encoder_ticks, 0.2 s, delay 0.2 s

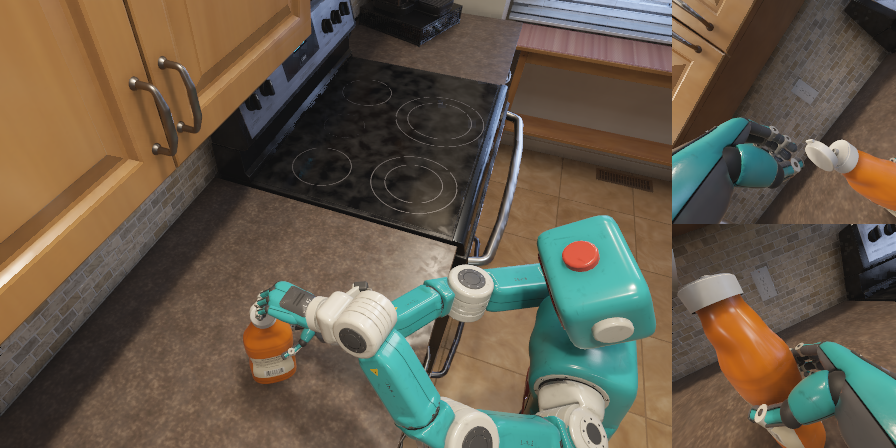R joints 101 -23 -82 35 17 -48 152, 527 172 100, 62 75 -25, 77 -64 0, 51, tips 10 1 82, 14 61 83, 3 61 83, -8 61 80, -19 63 71. L joints 126 34 -64 52 69 -70 10, 501 204 258, 51 -5 -86, -85 9 -51, 5, tips 10 -23 82, 14 -39 83, 3 -38 83, -8 -39 80, -18 -40 72. Torso joints 255. Camera 288 512 814, 25 -64 -72, -93 -37 0
3197,1787,1114,2442,2243,1501,3782,51,10,1,82,14,61,83,3,61,83,-8,61,80,-19,63,71,3483,2431,1321,2636,2832,1248,2167,5,10,-23,82,14,-39,83,3,-38,83,-8,-39,80,-18,-40,72,255

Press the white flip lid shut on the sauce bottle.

3197,1788,1114,2443,2242,1500,3783,32,10,4,82,14,59,83,3,56,83,-8,54,80,-18,56,72,3435,2447,1324,2647,2826,1290,2161,5,10,-24,82,14,-39,83,3,-38,83,-8,-39,80,-18,-40,72,255
